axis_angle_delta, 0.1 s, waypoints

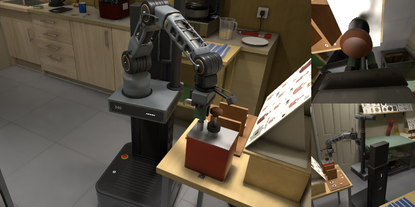R 367 390 222, 0 0 -100, 99 -17 0, 20. Base. Camera 1191 515 748, -81 -29 -51, -35 94 1

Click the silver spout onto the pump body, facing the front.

position: 0.0 0.0 -1.2; rotation: 0.29 -0.94 0.15 0.1; gripper: 1.5
base: 0.0 0.0 0.0
